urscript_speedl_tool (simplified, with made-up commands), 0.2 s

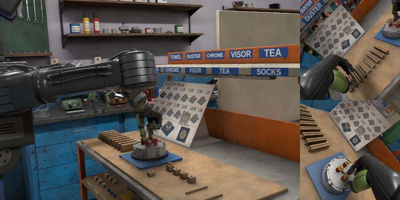R -23 291 1120, 0 100 0, 56 0 83, 8, tips 15 30 124, 15 63 126, 7 43 74, -10 41 66, -22 39 59. L -242 227 1397, -1 100 -2, -97 -2 -26, 21, tips 15 -29 125, 24 -65 126, 6 -64 125, -10 -41 66, -21 -39 59. Base. Camera 398, -1 14 99, 100 5 0

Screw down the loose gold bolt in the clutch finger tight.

right: speedl(in_tool([-0.002, 0.000, -0.005, 0.00, 0.00, -0.13]), a=5)
right: rq_move(234)
right: set_thumb([0.000, 0.000, 0.000])
right: set_index([0.000, 0.000, 0.000])
right: set_middle([0.000, 0.000, 0.000])
right: set_ring([0.000, 0.000, 0.000])
right: set_little([0.000, 0.000, 0.000])
left: speedl(in_tool([0.000, 0.000, 0.000, 0.00, 0.00, 0.00]), a=5)
left: rq_move(199)
left: set_thumb([0.000, 0.000, 0.000])
left: set_index([0.000, 0.000, 0.000])
left: set_middle([0.000, 0.000, 0.000])
left: set_ring([0.000, 0.000, 0.000])
left: set_little([0.000, 0.000, 0.000])
set_base([0.000, 0.000, 0.00])
